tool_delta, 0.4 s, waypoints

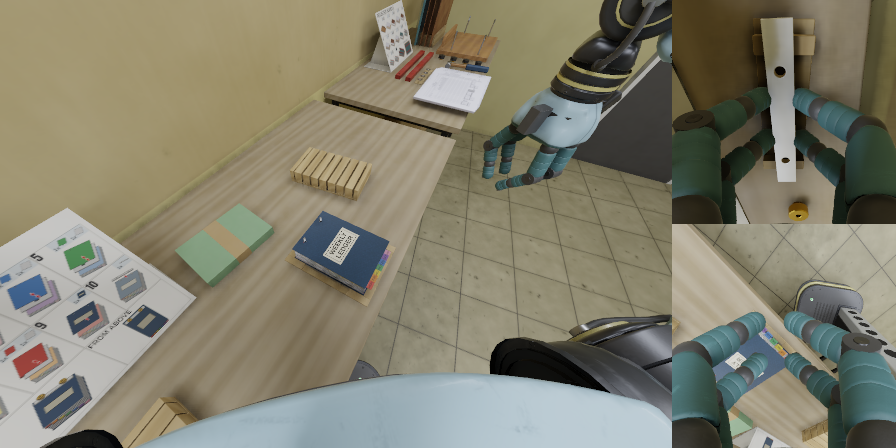R 290 256 288, 0 100 0, 34 0 -94, 12, tips 18 -21 131, 19 8 131, -19 8 131, -19 -21 131. L -691 549 139, 0 100 0, -78 0 62, 12, tips 18 12 130, 19 -16 131, -19 -13 131, -19 15 130. Base. Camera 572, 0 80 59, 100 0 0

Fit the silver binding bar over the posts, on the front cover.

R500500500500500500501i500500500m500500500r500500500 L497497347500500500489t500484493i500526486m500526485r500476488 B500500500
